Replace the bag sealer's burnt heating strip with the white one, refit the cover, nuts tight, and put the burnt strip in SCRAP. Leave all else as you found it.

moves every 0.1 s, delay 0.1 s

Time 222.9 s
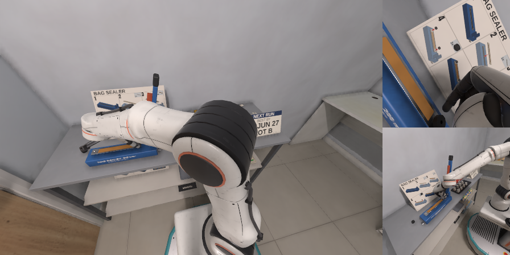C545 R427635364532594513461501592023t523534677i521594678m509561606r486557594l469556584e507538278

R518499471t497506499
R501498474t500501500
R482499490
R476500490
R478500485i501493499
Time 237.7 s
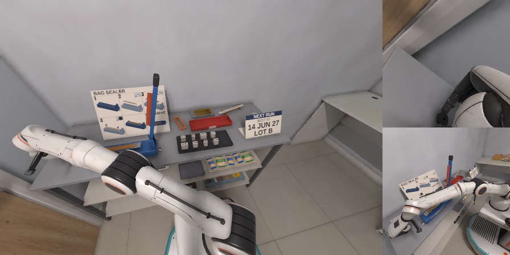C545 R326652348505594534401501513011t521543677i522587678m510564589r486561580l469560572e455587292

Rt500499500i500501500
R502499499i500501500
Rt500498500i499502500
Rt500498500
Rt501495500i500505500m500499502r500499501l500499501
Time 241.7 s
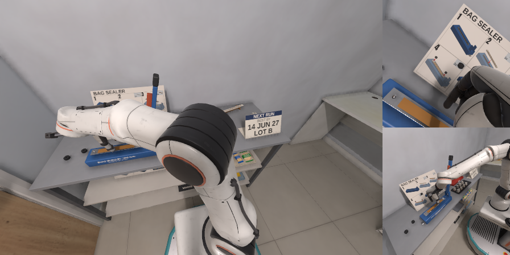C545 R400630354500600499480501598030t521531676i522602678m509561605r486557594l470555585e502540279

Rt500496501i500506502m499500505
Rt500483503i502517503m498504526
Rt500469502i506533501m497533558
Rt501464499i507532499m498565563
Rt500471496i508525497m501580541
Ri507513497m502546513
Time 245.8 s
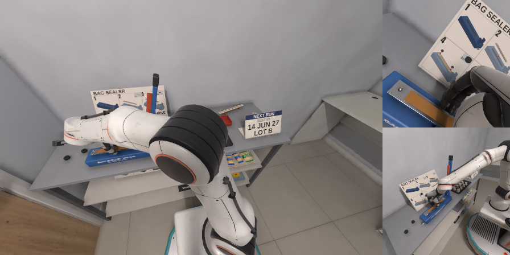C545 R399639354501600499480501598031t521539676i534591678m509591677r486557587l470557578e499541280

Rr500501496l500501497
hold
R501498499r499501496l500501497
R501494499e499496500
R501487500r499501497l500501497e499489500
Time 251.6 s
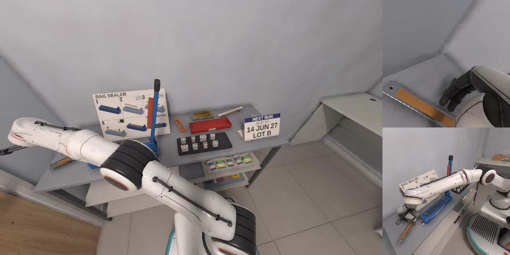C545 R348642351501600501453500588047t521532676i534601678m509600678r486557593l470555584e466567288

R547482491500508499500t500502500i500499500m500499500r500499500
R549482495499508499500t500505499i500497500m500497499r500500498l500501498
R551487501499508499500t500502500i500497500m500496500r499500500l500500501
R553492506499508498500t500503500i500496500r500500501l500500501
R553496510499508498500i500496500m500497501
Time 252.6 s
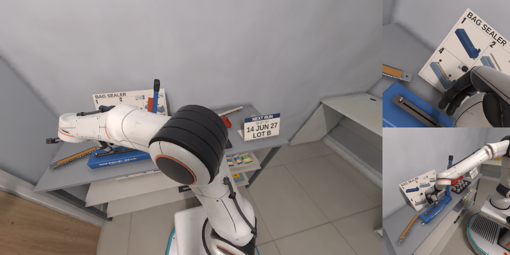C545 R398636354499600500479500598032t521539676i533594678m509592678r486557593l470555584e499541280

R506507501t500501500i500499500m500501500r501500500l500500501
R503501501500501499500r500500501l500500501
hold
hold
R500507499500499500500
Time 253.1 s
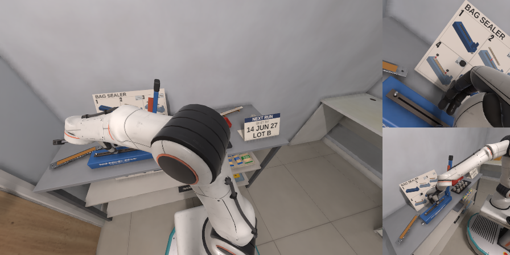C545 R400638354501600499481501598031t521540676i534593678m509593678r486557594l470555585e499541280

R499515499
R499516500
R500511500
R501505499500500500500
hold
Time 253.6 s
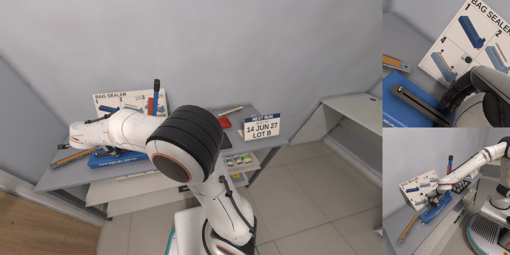C545 R399645354501600499480501598031t521540676i534593678m509593678r486557594l470555585e497542281

R501500499
Rt500502500i500496499m500498500
Rt500508500i500491500m500492500
Rt500511500i500489500m500488500
Rt501506499i500498499m500498499r500500499l501500499
Rt501511497i499496498m500497498r500500496l501500496
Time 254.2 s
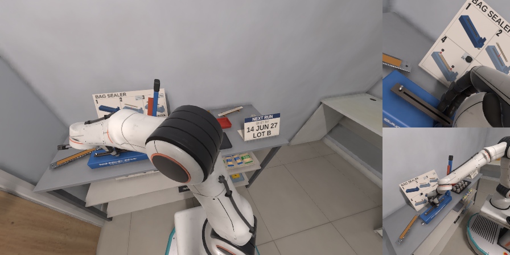C545 R399645354501600499480501598018t521546677i534585678m509586678r486557594l470555585e497542281

Rt502515495i499494497m500496497
Rm500494498r500500496l501501496
R501499501t501513496i499492498r500500496l501501496
R501494501r500501496e500495500
R501487500r500501496l500501497e500488500
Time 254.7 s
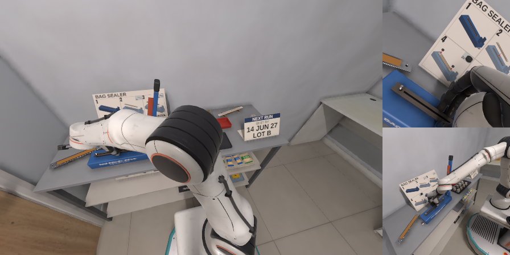C545 R399645354501600499480501598015t522549676i534585677m509585677r486557588l470556580e497542281

R501482500r500501496l500501497e500483500
R501484500e499485500
R501491500r500501496l500501497e499492500
hold
Rr499501497l500501497
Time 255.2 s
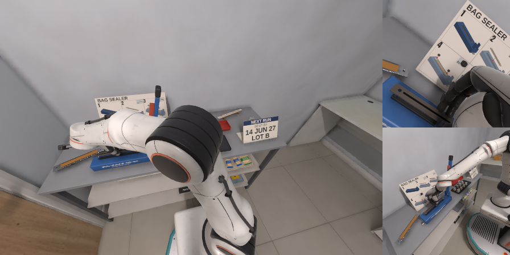C545 R399645354501600499480501598015t521549676i534585678m509585677r486558583l469558575e497542281

Rr499502498l500501498
hold
hold
R504493495
R509486489
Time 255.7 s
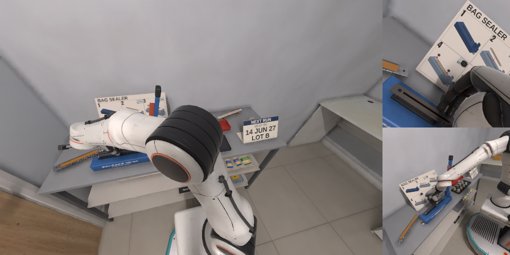C545 R399645354501600499480501598015t521549676i534585678m509585677r486560580l469559572e497542281

R518489477
R527497465
R534502461
R538502463
R542503469
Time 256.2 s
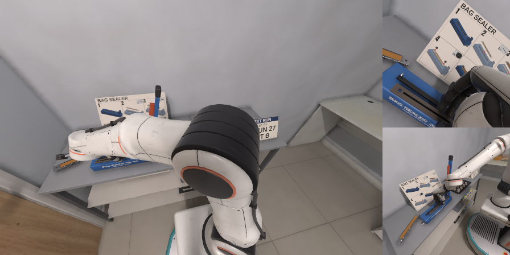C545 R410642340500600500480500598015t521549676i534585678m509585677r486560580l469559572e510537273

R546504477
R551505488
R553504498
R553503508
R552503516499501499500
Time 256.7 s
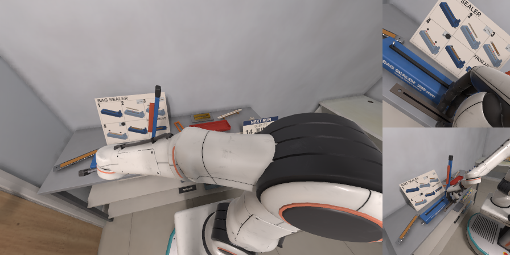C545 R439645330500600500480500598015t521549676i534585678m509585677r486560580l469559572e537534262

R549503523
R545502528
R543500531
R543499533
R540498534
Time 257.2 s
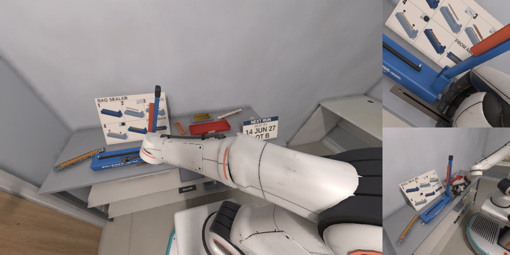C545 R462646342500600498480502598015t521549676i534585678m509585677r485560580l469559572e544535253

R538499536
R538500537
R539501537
R539501538
R538500540
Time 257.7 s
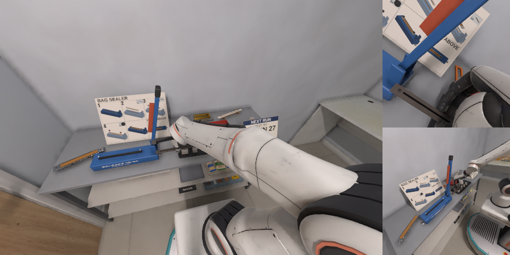C545 R483647361500600498480502598015t521549676i534585678m509585677r486560580l469559572e538535250

R538499542
R538498542
R538498542
R536499541
R536499542
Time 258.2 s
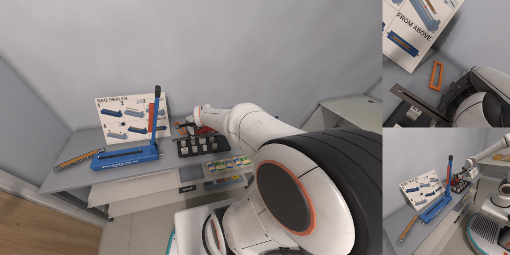C545 R503647383500600498480502598015t521549676i534585678m509585677r486560580l469559572e531534263

R536499541501501500500
R536500540
R536500541
R535500540502501499500
R535501538
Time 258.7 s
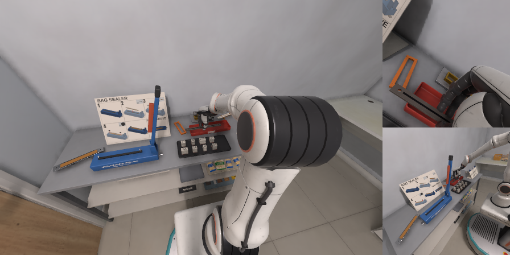C545 R524647408499600498481502598015t521549676i534585678m509585677r486560580l469559572e532537287

R527506529
R515510518
R506508509
hold
R500499500
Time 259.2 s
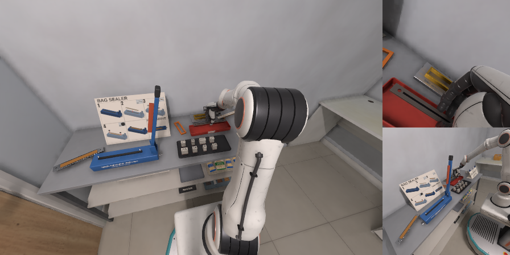C545 R534651419500600498481502598015t521549676i534585678m509585677r485560580l469559572e534540296

hold
hold
hold
hold
R499499498
hold
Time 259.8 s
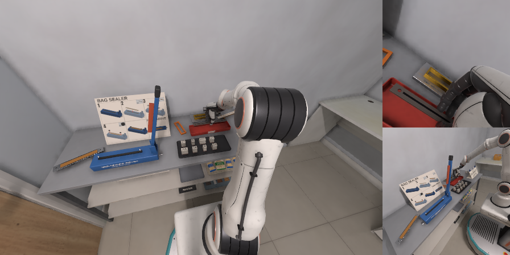C545 R534651419500600499481501598015t521549676i534585678m509585677r485560580l469559572e534540296

hold
hold
R499504500500500497500
R498509500501501494500
R497512500502501492500
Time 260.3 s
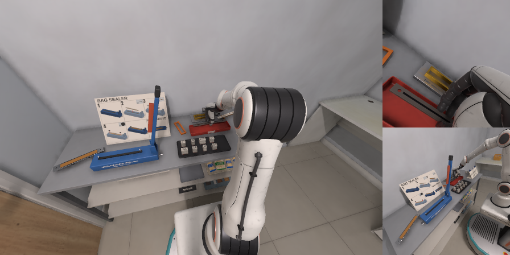C545 R534652419503600499482501598015t521549676i534585678m509585677r485560580l469559572e534540296

R497512499503500491500
R497510499502500493500
R497509499
R499509500t503513496r500501499
R500509500500500499500
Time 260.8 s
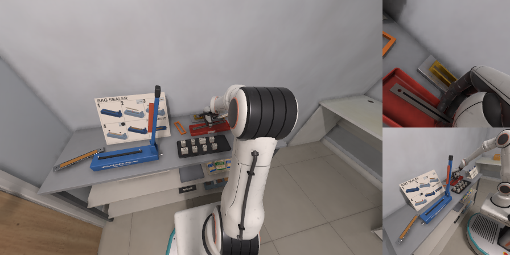C545 R533659419514599502483501598015t521549676i534585678m509585677r486560580l469559572e532540298

hold
R500501499
hold
hold
R500499499500500500500
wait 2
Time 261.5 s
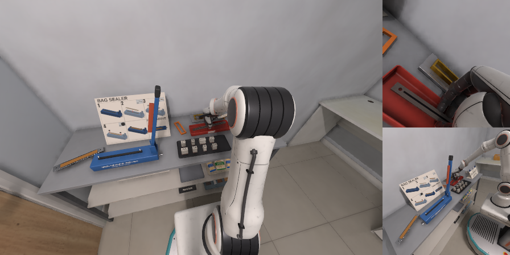C545 R533660420515599502483500598015t522548676i534585678m509585677r486561579l469559572e532541299

hold
Rt500508498i499496499m500497499
R501500499t500501500i500499500m500499500
Rt500499500i500501500m500501500
Rt500499500i500501500m500502500
Rt500499500i500502500m500503500
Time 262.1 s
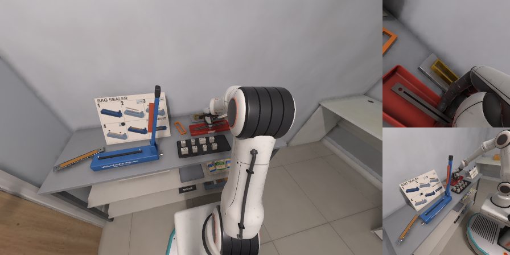C545 R533660420515599502483500598018t522546676i534586678m509585677r486561579l469559572e532541299

Rt500498499i500503499m500504500
Ri500503500
Rt500499500i500502500m500504501
hold
Rm500503501
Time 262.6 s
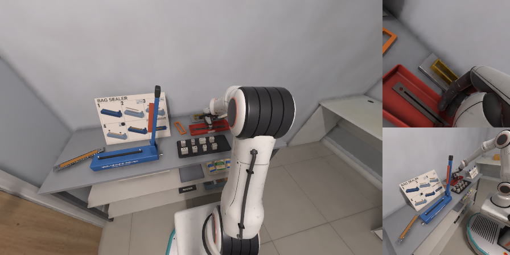C545 R533660419515599502483500598023t522544676i534589678m509588676r486561579l469559572e532541299

hold
R500499500
R500496500m500502501
R500492500
R500487499t500497500i500503500m500502500r500499502l500499502
R500483499t500496500r500497508l501496504
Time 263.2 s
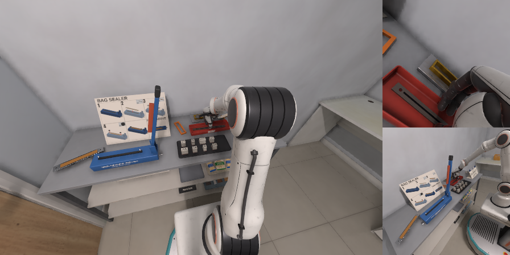C545 R533657420515599502483500598025t522544676i534590678m509591678r486560580l469559572e532540297

R500482499i500503500r500497509l500499506
R500484499r500497506l501499504
R500489499r500500506l501499507
R500494499r500501505l501498506
Rr500501504l501499505
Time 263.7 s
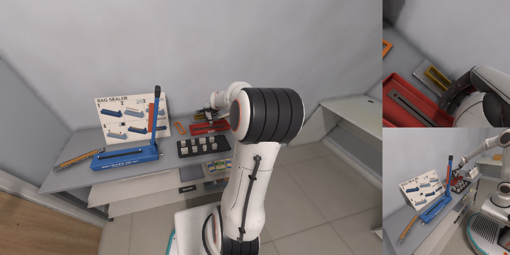C545 R533651420515599502483500598031t522541676i534593678m509592677r486557590l469556581e531539295

Rr500500502
Rt500499501m500501501
R501495499
R501485499
R506476501500499501500
R518475505501497502500
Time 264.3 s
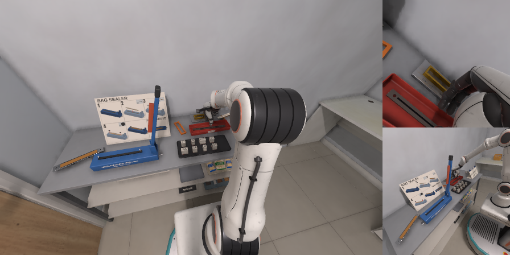C545 R533648419515599502483500598032t522540677i534593678m509593678r486557593l470555584e531539293

R531483510501494504500
R541495515501493505500
R545505519501494504500
R545508521501494504500
R543506525501494504500
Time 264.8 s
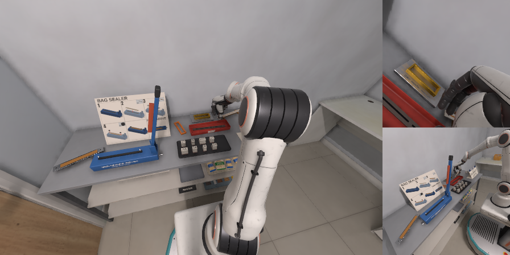C545 R550642426509600505473498596032t522540677i534593678m509593678r486557593l470555584e538541299

R540504530502494504500
R534503535502494504500
R528501539502494504500
R522504539502494503500
R516514532502494503500
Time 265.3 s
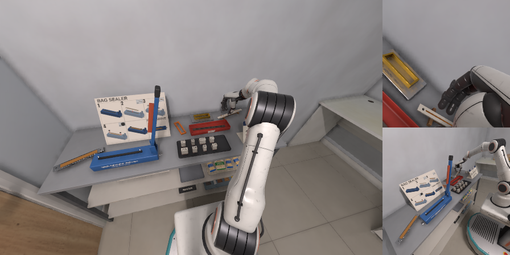C545 R570645444500600507461494592032t522540677i534593678m509593678r486557593l470555584e551556318

R510523522502496503500
R505525510502498502500
R500519502502500500500
R498508499
hold
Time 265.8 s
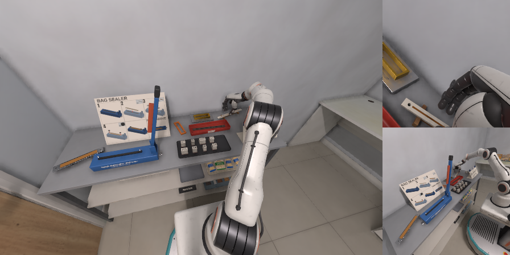C545 R575655455495600508455491589032t522540677i534593678m509593678r486557593l470555584e558570330

hold
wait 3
R499499499
hold
hold
R497503501497499498500
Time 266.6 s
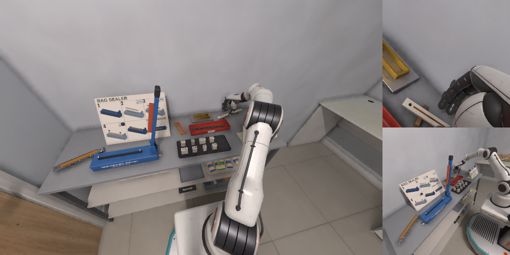C545 R574656455496600509455491589032t522540677i534593678m509593678r486557593l470555584e558569330

R496507502494499497500
R496510503494500497500
R498509502496500497500
R498510500498500498500
R499509500
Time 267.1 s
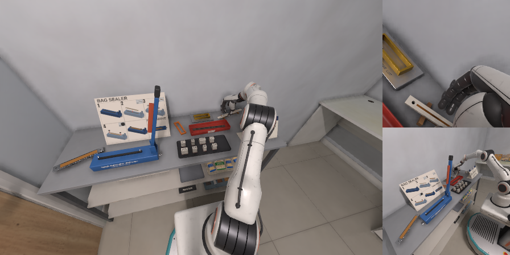C545 R573661456500600500454500589032t522540677i534593678m509593678r486557593l470555584e557575334

R500506499500500500500
hold
hold
Rt500504500i500498501m500497500
Rt500510500i500492501m500491500
Rt500508500i500491500m500492500
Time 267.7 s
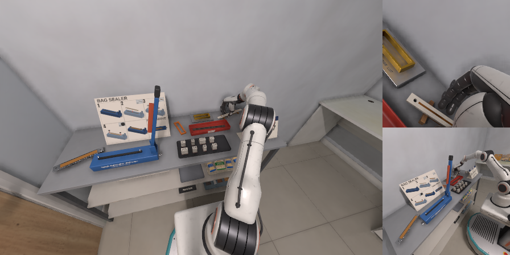C545 R573663456501600500454501589029t522542677i534592679m509592678r486557593l470555584e557576334

Rt500506499i499496499m500497499
Rt501511497i499496498m500495498r500501496l500501497
Rt501517494i499493497m499493496r500500496l501501496
Rm499492497r500500496
Ri499492498r500500496l501501497
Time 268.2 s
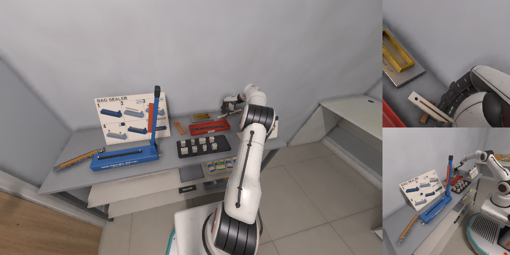C545 R573663456501600500454501589015t522549676i534586678m509586678r486558590l470556581e557576334

Rr500500496l501501497
Rr500501496l500501497
Rt501514496m500492497r500501496l500501497
R499497499
R499486499r499501496l500501497
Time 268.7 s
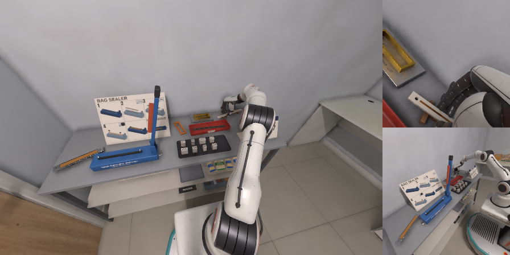C545 R573663456501600500454501589015t522550676i534586678m509586678r486558585l470558577e557576334

R498475496
R490473483500501500500r500501497l500501497
R480479467r500502498
R475484458500501499500
R474489455500502499500
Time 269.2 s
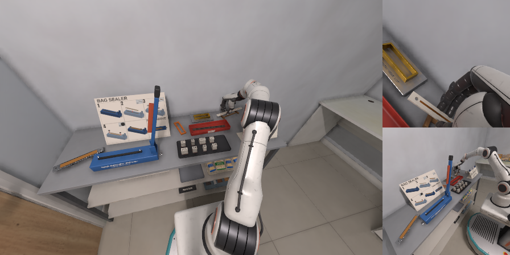C545 R569653449500600500455500589015t522549676i534586678m509585678r486560580l469559572e553564327

R472493454499502500500
R471495454
R471496455498501500500
R470496456499502500500
R467496456
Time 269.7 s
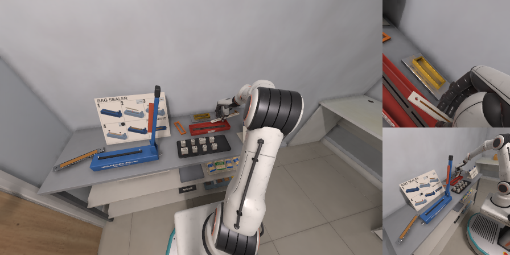C545 R554649424501600501459500591015t522549676i534585678m509585678r486560580l469559572e543545305

R466496456498501501500
R464496457498501501500
R463496459499501500500
R462496460499502500500
R461496461
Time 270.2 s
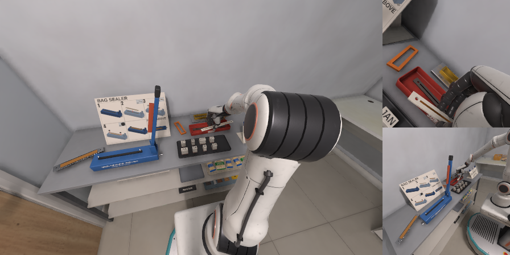C545 R535648401501600501462499592015t521549676i534585678m509585678r486560580l469559572e534536282

R459498463498501501500
R458499465498501501500
R456500467499501500500
R457499469499501500500
R458500470499501501500
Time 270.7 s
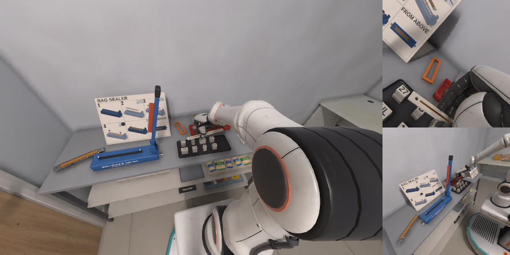C545 R512647382501600500465500594015t522549676i534585678m509585678r486560580l469559572e531534261

R459501472499502501500
R459501472
R459499472499501501500
R460499472
R461501470499502501500
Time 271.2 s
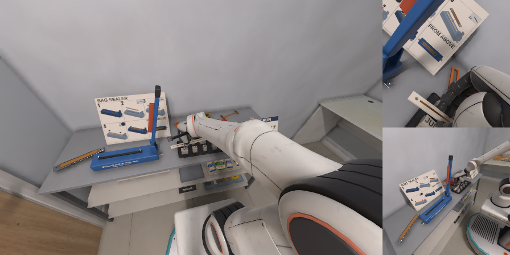C545 R489647366502600500468500595015t522549676i534585678m509585678r486560580l469559572e536535251

R462500468
R462499464499502501500
R462499463
R461498463499501501500
R459497466499502501500
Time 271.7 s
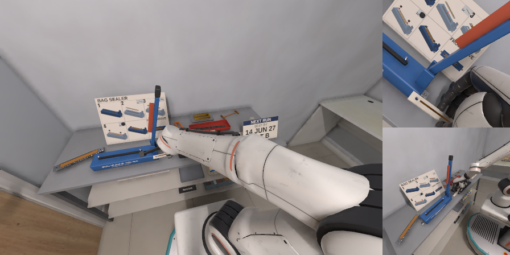C545 R467647348502600501471500596015t521549676i534585678m509585678r486560580l469559572e544536250

R455496470498502501500
R452495477
R450493486498501501500
R449491495498502501500
R448491504
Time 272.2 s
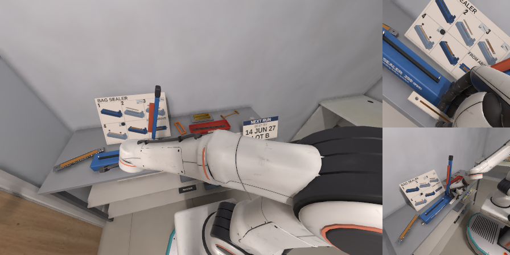C545 R442644334501600501474499597015t522549676i534585678m509585678r486560580l469559572e537534261

R449492511499501500500
R450494516499502501500
R451495519
R452496522500501501500
R454497524501502501500
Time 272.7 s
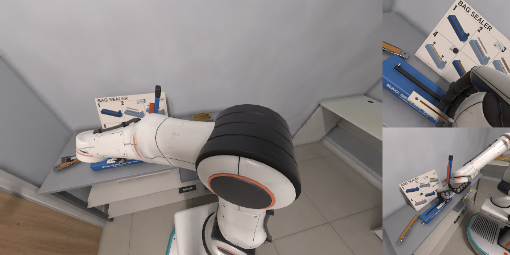C545 R413641340502600499477501597015t522549676i534585678m509585678r486560580l469559572e513536272

R454498524501502502500
R460501521
R474507515500501501500
R487509508
R496505504
